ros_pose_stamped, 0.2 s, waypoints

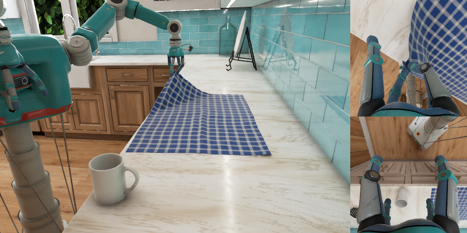R 418 1 233, 0 0 -100, 0 100 0, 126, tips 0 -73 123, 72 0 123, 0 72 123, -72 0 123. L 76 737 146, -2 1 -100, 80 60 -1, 0, tips 0 7 123, 80 0 120, 0 -6 123, -75 0 122. Camera 1141 -23 401, -77 53 -36, 58 81 -3
right_pose: {position: {x: 0.4178, y: 0.0007, z: 0.2330}, orientation: {x: 0.000, y: -1.000, z: 0.000, w: 0.001}}
right_gripper: {position: 0.1261}
right_thumb: {thumb_x: 0.0000, thumb_y: -0.0725, thumb_z: 0.1232}
right_index: {index_x: 0.0724, index_y: 0.0000, index_z: 0.1233}
right_middle: {middle_x: 0.0000, middle_y: 0.0724, middle_z: 0.1233}
right_ring: {ring_x: -0.0724, ring_y: 0.0000, ring_z: 0.1233}
left_pose: {position: {x: 0.0762, y: 0.7366, z: 0.1459}, orientation: {x: -0.445, y: -0.895, z: 0.002, w: 0.012}}
left_gripper: {position: 0.0000}
left_thumb: {thumb_x: 0.0000, thumb_y: 0.0071, thumb_z: 0.1230}
left_index: {index_x: 0.0802, index_y: 0.0000, index_z: 0.1204}
left_middle: {middle_x: 0.0000, middle_y: -0.0056, middle_z: 0.1227}
left_ring: {ring_x: -0.0748, ring_y: 0.0000, ring_z: 0.1216}

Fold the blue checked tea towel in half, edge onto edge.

right_pose: {position: {x: 0.4183, y: 0.0008, z: 0.2328}, orientation: {x: 0.000, y: -1.000, z: 0.000, w: 0.001}}
left_pose: {position: {x: 0.1126, y: 0.7365, z: 0.1867}, orientation: {x: -0.488, y: -0.873, z: 0.002, w: 0.012}}
left_gripper: {position: 0.0005}
left_thumb: {thumb_x: 0.0000, thumb_y: -0.0168, thumb_z: 0.1055}
left_index: {index_x: 0.0842, index_y: 0.0000, index_z: 0.1173}
left_middle: {middle_x: 0.0000, middle_y: 0.0260, middle_z: 0.0955}
left_ring: {ring_x: -0.0749, ring_y: 0.0000, ring_z: 0.1215}
